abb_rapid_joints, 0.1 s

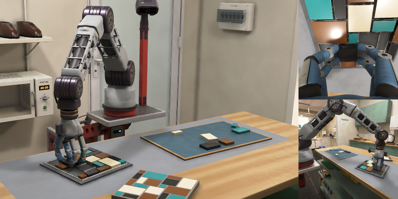R joints 48 46 83 0 51 -59, 717 -485 31, 0 0 -100, 98 19 0, 41, tips 18 -29 146, 18 28 146, -18 28 146, -18 -29 146. Torso joints 405. Camera 1945 -1087 570, -77 59 -23, 60 80 2
MoveAbsJ [48.3,46.2,83.1,0.1,50.7,-59.3], vmax, fine, tool0;
g_MoveTo 40.8;
Set_thumb [18.2,-28.6,146.0];
Set_index [18.4,28.2,146.0];
Set_middle [-18.4,28.2,146.1];
Set_ring [-18.4,-28.5,146.2];
Set_torso [405.0];

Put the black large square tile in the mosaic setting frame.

MoveAbsJ [48.3,46.4,83.1,0.1,50.5,-59.3], vmax, fine, tool0;
g_MoveTo 26.0;
Set_thumb [18.2,-18.6,143.5];
Set_index [18.4,12.7,141.7];
Set_middle [-18.4,12.6,141.8];
Set_ring [-18.4,-12.7,141.9];
